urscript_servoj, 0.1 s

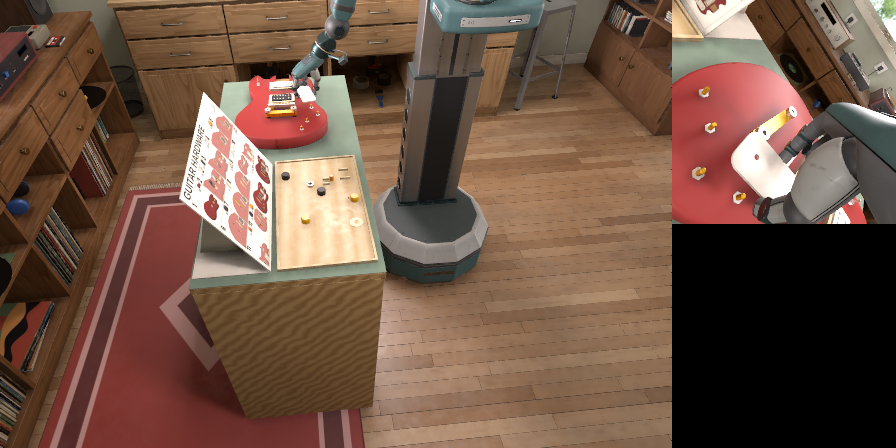R joints 84 53 111 -22 -12, 120 -538 963, -12 -3 -99, 26 -97 0, 27, tips 15 16 124, 15 73 125, 7 44 67. Torso joints 844. Base. Camera 1474 -516 1728, -69 3 -72, 7 100 -2
servoj([1.4738, 0.9259, 1.9366, -0.3764, -0.2030])
rq_move(182)
set_thumb([0.015, 0.016, 0.124])
set_index([0.015, 0.073, 0.125])
set_middle([0.007, 0.044, 0.067])
set_torso([0.844])
set_base([0.000, 0.000, 0.0000])

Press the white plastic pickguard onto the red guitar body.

servoj([1.4762, 0.9265, 1.9358, -0.3761, -0.2048])
rq_move(221)
set_thumb([0.016, 0.022, 0.124])
set_index([0.016, 0.067, 0.125])
set_base([0.000, 0.000, -0.0976])
